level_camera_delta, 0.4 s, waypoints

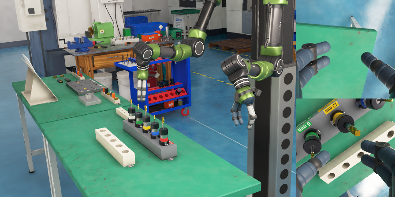R -67 560 1845, -10 95 -31, 1 -31 -95, 44, tips 0 -31 146, 12 30 147, -12 30 147. L 345 575 1466, 0 100 0, 43 1 -90, 44, tips 0 31 145, 12 -30 147, -12 -30 147. Base. Camera 781, -2 29 96, 100 6 0

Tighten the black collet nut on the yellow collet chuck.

R509497482516392495499t500500500i500500500m500500500 L510501494499498499500t500500500i500500500m500500500 B500500500
